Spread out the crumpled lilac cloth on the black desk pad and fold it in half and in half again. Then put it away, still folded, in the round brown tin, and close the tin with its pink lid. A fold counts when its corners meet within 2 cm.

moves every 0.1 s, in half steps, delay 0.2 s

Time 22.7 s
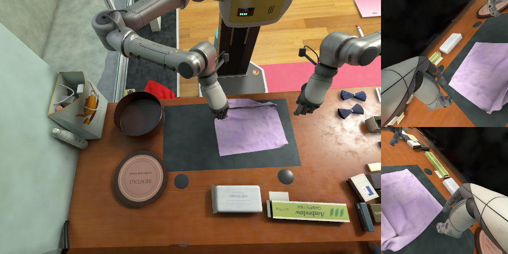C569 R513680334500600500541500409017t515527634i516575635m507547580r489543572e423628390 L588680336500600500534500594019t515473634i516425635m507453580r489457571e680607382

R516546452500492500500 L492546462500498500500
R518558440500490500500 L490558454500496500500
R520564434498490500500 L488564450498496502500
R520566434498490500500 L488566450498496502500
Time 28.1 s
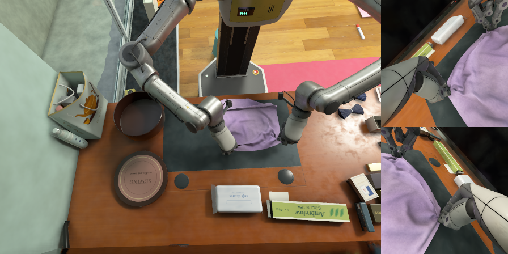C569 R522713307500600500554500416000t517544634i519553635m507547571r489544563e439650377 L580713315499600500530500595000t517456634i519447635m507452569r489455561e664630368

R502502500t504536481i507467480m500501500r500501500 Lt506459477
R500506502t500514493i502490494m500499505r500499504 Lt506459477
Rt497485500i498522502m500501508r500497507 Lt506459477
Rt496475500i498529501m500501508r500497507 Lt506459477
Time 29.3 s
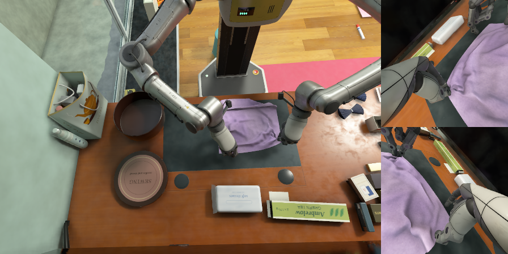C569 R522714307500600500554500416029t514520633i517583634m507547579r489544571e438650377 L580713315500600500530501595000t517456634i519447635m507451568r489453560e664630368

R498504500t499496501i500499501r500500501 Lt506459477
Rt501515498i502480497m500500498r500500497 Lt506459477
R498504502t502526494i503470492m501500496 Lt506459477
R498504502t501518496i502481495r500500497 Lt506459477
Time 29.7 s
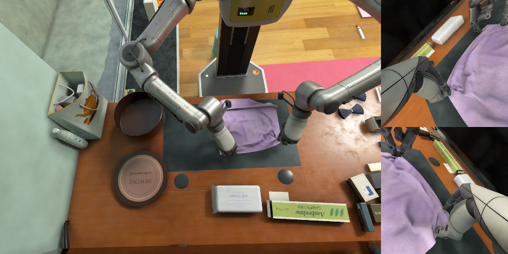C569 R522714307500600500554500416027t514520634i517581635m506547580r489544571e438650377 L580713315499600500530501595000t517456634i519447635m507451568r489453560e664630368

Rt499506499i500496500m500500497r500500497 Lt506459477
R500498502t498496502i499505503m500500497r500500497 Lt506459477
R498498502t498494502i499505503m500500497r500500497 Lt506459477
R498500500t498494502i499505502m500500497r500501497 Lt506459477
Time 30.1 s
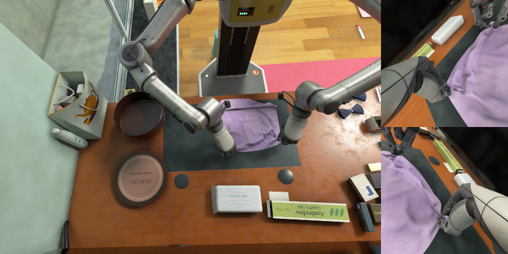C569 R521714307500600500554500416000t517539631i518559631m507547575r489544567e438650377 L580713315500600500530500595000t517456634i519447635m507451568r489453560e664630368

Rt499495502i499504502m500500497 Lt506459477
R500500502t499495501i499504501m500500499r500501499 Lt506459477
R500496504500508502500t499496501m500500501r500500501 Lt506459477
R500488504500518500500i499501501m500500503r500500503 Lt506459477
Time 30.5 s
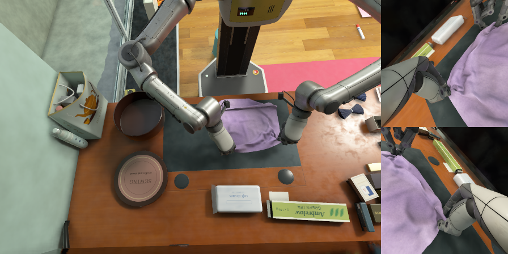C569 R520714307500600500554500416005t516534633i517565634m507547571r489545563e438650377 L580713315499600500530500595000t517456634i519447635m507451568r489453560e664630368

R504480506500526500500m500500504 Lt506459477
R506474510500532502500t500498501i500505501r500499506 Lt506459477
R506476508500530502500t499495501i500509500m500500502 Lt506459477
R504480506500524500500t499492500i500511500m500500502r500499504 Lt506459477
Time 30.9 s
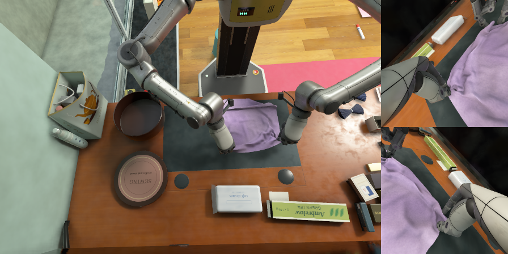C569 R520711308500600500540500409010t515531634i517567635m507547575r489544566e438648377 L580713315500600500530500595000t517456634i519447635m507451568r489453560e665630368

R502488504500516500500t498490500i499511500m499500502 Lt506459477
R502494502t499492500i500508500m499500502 Lt506459477
Rm500500502 Lt506459477
Ri500502500m500500502 Lt506459477
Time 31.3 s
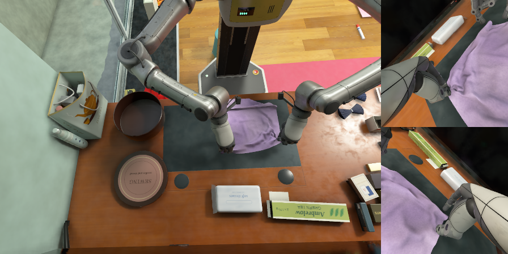C569 R521707309501600500525500403028t514520634i516582636m506547578r489543571e439647376 L580713315500600500530500595000t517456634i519447635m507451568r489453560e664630368

Rm500500502 Lt506459477
R504504504500502502500 Lt506459477
R506510508500504502500 Lt506459477
R508518508500506500500 Lt506459477
R508526510500506500500 Lt506459477
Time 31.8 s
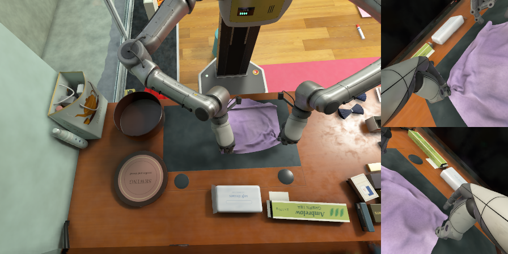C569 R521708309500600500525500403031t513518634i516584636m507547580r489543571e439647375 L580713315500600500530500595000t517456634i519447635m507451568r489453560e664630368

R506528508500506500500 Lt506459477
R502522504 Lt506459477
R502512502 Lt506459477
Lt506459477
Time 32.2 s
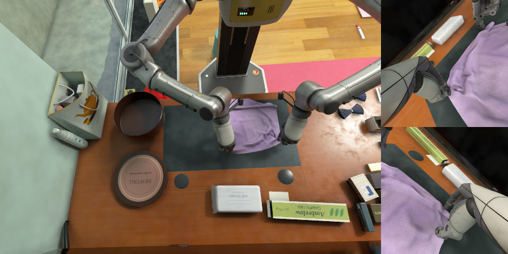C569 R522712311500600500521500402031t513518634i516584636m507547580r489543571e440650375 L580713315499600500530500595000t517456634i519447635m507451568r489453560e664630368

R502504502 Lt506459477
Lt506459477
Lt506459477
Lt506459477
R502506502 Lt506459477
Ri500499500 Lt506459477
Lt506459477
Rt501503500i500496500 Lt506459477
Rt501505500i500495500 Lt506459477
R502508502i500495500 Lt506459477
Ri500494500 Lt506459477
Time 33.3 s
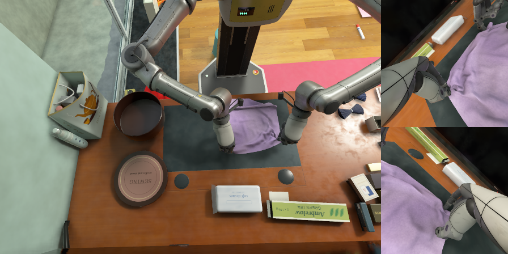C569 R522713311500600500520500402030t513518634i516583636m507547580r489543571e441650375 L580713315499600500530501595000t517456634i519447635m507451568r489453560e664630368

Rt501504500i500494500 Lt506459477
R500506502t501504500i500494500 Lt506459477
Rt501505500i500493500 Lt506459477
Rt501505500i500493500 Lt506459477
Rt501505500i500492499 Lt506459477
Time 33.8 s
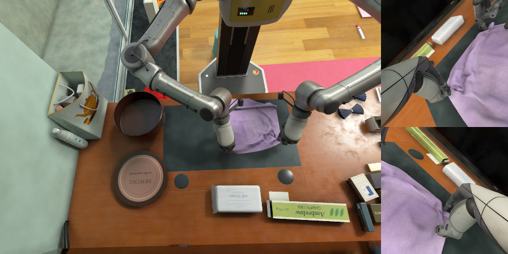C569 R522713311500600500520500402024t514522634i516578636m507547580r489543571e441650375 L580713315499600500530501595000t517456634i519447635m507451568r489453560e664630368

R502508504t501505500i501491499 Lt506459477
Rt501505500i501492499 Lt506459477
Rt501505500i501495500 Lt506459477
Rt501505500i500496500 Lt506459477
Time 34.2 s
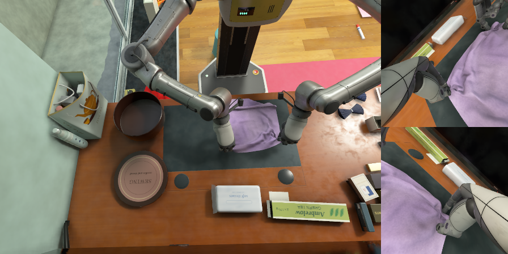C569 R522713311500600500520500402015t515526634i517569635m507547580r489543571e441650375 L580713315500600500530501595000t517456634i519447635m507451568r489453560e664630368

R502506500t501506500i500496500 Lt506459477
R500506500498500500500t501506500i500495500 Lt506459477
Rt501507500i500495500 Lt506459477
Rt501507500i500495500 Lt506459477
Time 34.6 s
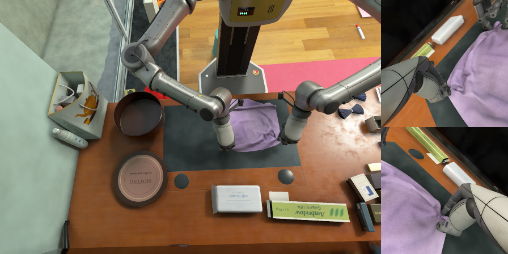C569 R522713311500600501520501402010t515529635i517565636m507547580r489543571e441650375 L580713315499600500530501595000t517456634i519447635m507451568r489453560e664630368

Rt501508499i500495500 Lt506459477
Rt502508499i501494500 Lt506459477
Rt501507499i501494499 Lt506459477
Rt501506500i501494499 Lt506459477
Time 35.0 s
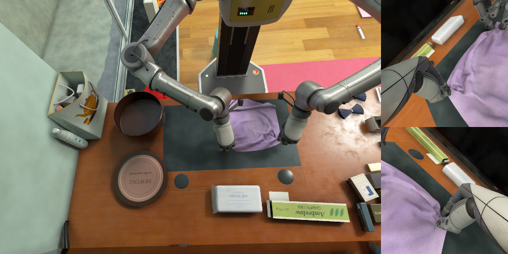C569 R522713311500600500520500402001t516535635i517559636m507547580r489543571e440650375 L580713315499600500530501595000t517456634i519447635m507451568r489453560e664630368

Rt501508498i501492498 Lt506459477
R502508502t503524490i505475489m500500497r500501497 Lt506459477
Rt505539480i508462477r500500497 Lt506459477
Rt506543477i510458473m500500496r500500497 Lt506459477
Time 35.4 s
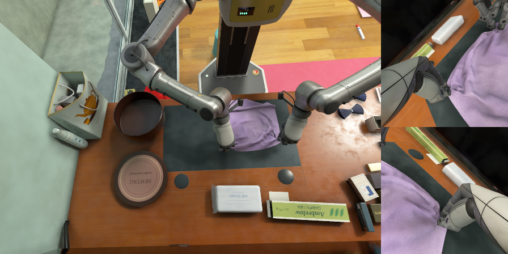C569 R522713311500600500520500402000t516538635i518556636m506547580r489543571e440650375 L580713315499600500530501595000t517456634i519447635m507451568r489453560e664630368

R502506502t506543477m500500497r500500497 Lt506459477
Rt506543477m500500497r500500497 Lt506459477
Rt506543477m500500497r500500497 Lt506459477
Rt506543477m500500497r500501497 Lt506459477
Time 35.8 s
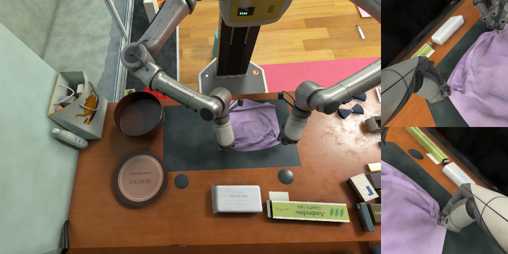C569 R522713311500600500520500402000t517539634i518555635m507547575r489544566e440650375 L580713315499600500530501595000t517456634i519447635m507451568r489453560e664630368

R502502502t506543477m500500497r500501497 L502502502t506459477
R502496502t506543477m500500497r500501497 L502496502t506459477
R502486506t506543477m500500497 L502484504t506459477
R502470510t506543477m500501497r500501498 L502470508t506459477
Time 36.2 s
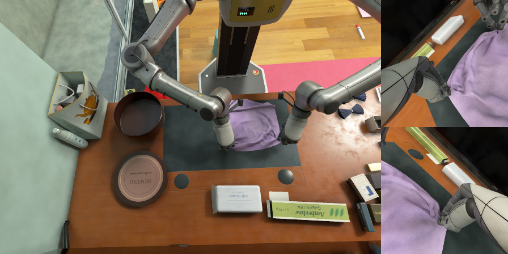C569 R522713311500600500520500402000t517539634i518555635m507547571r489545562e440650375 L580713315500600500530500596000t517456634i519447635m507451568r489453560e665629368

R502452516502500500500t506543477 L502454516502500500500t506459477
R502438524504502500500t506543477r500502499 L504440522506502500500t506459477
R502430532506502502500t506543477 L502430526508502500500t505459477
R500422540510502502500t506543477 L502424532508502500500t505459477
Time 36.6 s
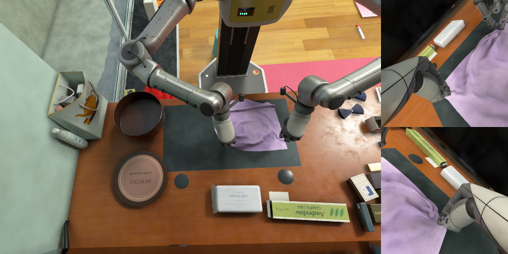C569 R522706313500600501520501402000t517539634i518555636m507548568r489546560e439647375 L580706317500600501530499595000t517456634i518447635m507451568r489453560e666626369

R500418548512504500500t506543477 L502420540510502500500t506460476i509539474
R502416552512504502500t506543477 L502416544512500500500t506460476
R502416554514502502500t506543477 L502416550514500500500t506460477
R500414556516500502500t506543477 L502416554516502500500t507467483i507533481m500499498r500499498
